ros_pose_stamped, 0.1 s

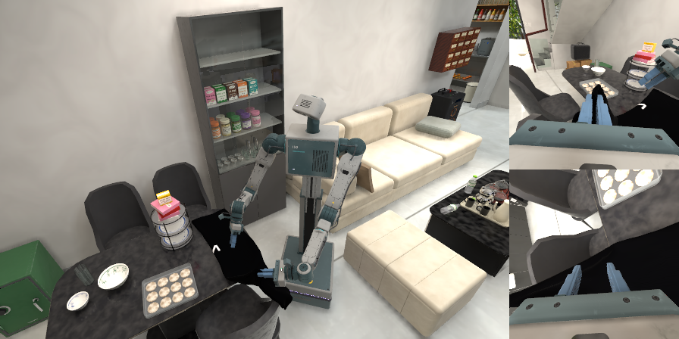R 570 -369 1031, 54 -8 -84, -76 -48 -44, 45. L 746 -153 1081, 13 -98 -17, -99 -13 -1, 6. Camera 1448 114 2162, -79 -28 -55, -28 96 -8
right_pose: {position: {x: 0.5698, y: -0.3687, z: 1.0310}, orientation: {x: -0.819, y: 0.498, z: -0.261, w: 0.113}}
right_gripper: {position: 0.0453}
left_pose: {position: {x: 0.7464, y: -0.1530, z: 1.0809}, orientation: {x: 0.572, y: -0.508, z: 0.485, w: 0.423}}
left_gripper: {position: 0.0061}

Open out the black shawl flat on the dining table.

right_pose: {position: {x: 0.6200, y: -0.3398, z: 1.0605}, orientation: {x: -0.785, y: 0.558, z: -0.214, w: 0.162}}
right_gripper: {position: 0.0457}
left_pose: {position: {x: 0.7463, y: -0.1529, z: 1.0810}, orientation: {x: 0.572, y: -0.508, z: 0.485, w: 0.424}}
left_gripper: {position: 0.0068}
